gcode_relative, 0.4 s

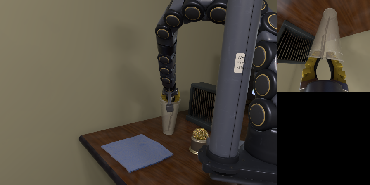R 445 224 145, 68 -7 -73, 4 100 -6, 13. Camera -459 189 429, 94 18 -28, 19 -98 3

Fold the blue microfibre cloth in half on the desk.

G91 G1 X-5.7 Y0.4 Z22.7 A0.0 B0.0 C0.0 S10.0
